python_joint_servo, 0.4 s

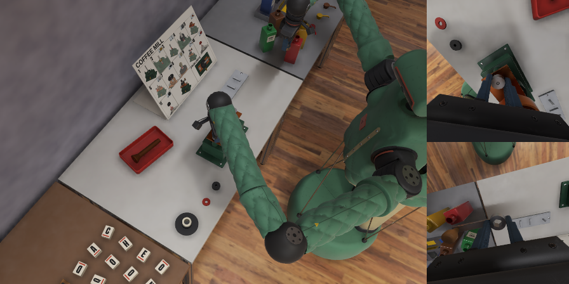R joints 116 67 -84 130 -62 106 -91, 509 -303 242, 0 0 -100, 38 93 0, 33. L joints 110 41 -98 106 106 -91 -93, 740 135 141, 0 0 -100, 39 -92 0, 26. Torso joints 481. Camera 691 897 1384, 4 -51 -86, -99 -15 4
right.servo_j([2.030, 1.177, -1.465, 2.272, -1.087, 1.844, -1.585])
right.gripper.move(0.033)
left.servo_j([1.928, 0.711, -1.716, 1.842, 1.843, -1.584, -1.627])
left.gripper.move(0.026)
torso.move(0.481)

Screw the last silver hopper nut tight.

right.servo_j([2.031, 1.176, -1.466, 2.271, -1.087, 1.847, -1.585])
right.gripper.move(0.000)
left.servo_j([1.927, 0.708, -1.716, 1.839, 1.844, -1.585, -1.629])
left.gripper.move(0.041)
